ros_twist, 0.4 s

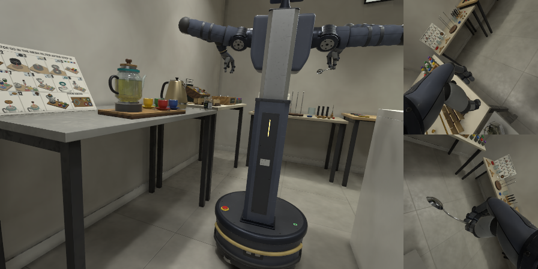R 401 -338 1142, 2 -20 -98, 85 51 -8, 0, tips 14 42 125, 24 53 125, 6 54 125, -10 43 56, -22 42 51. L 385 344 1095, -1 0 -100, -86 51 1, 46, tips 15 -16 124, 24 -77 125, 6 -78 126, -10 -40 66, -22 -39 60. Base. Camera -1281 -20 931, 93 30 -19, 32 -95 7

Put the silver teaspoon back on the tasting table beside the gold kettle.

right_twist: {linear: {x: 0.001, y: 0.002, z: -0.001}, angular: {x: 0.00, y: 0.00, z: 0.00}}
right_gripper: {position: 0.000}
right_thumb: {thumb_x: 0.000, thumb_y: 0.000, thumb_z: 0.000}
right_index: {index_x: 0.000, index_y: 0.000, index_z: 0.000}
right_middle: {middle_x: 0.000, middle_y: 0.000, middle_z: 0.000}
right_ring: {ring_x: 0.000, ring_y: 0.000, ring_z: 0.000}
right_little: {little_x: 0.000, little_y: 0.000, little_z: 0.000}
left_twist: {linear: {x: 0.000, y: 0.000, z: 0.000}, angular: {x: 0.00, y: 0.00, z: 0.00}}
left_gripper: {position: 0.046}
left_thumb: {thumb_x: 0.000, thumb_y: 0.000, thumb_z: 0.000}
left_index: {index_x: 0.000, index_y: 0.000, index_z: 0.000}
left_middle: {middle_x: 0.000, middle_y: 0.000, middle_z: 0.000}
left_ring: {ring_x: 0.000, ring_y: 0.000, ring_z: 0.000}
left_little: {little_x: 0.000, little_y: 0.000, little_z: 0.000}
cmd_vel: {linear: {x: 0.018, y: 0.000}, angular: {z: 0.044}}
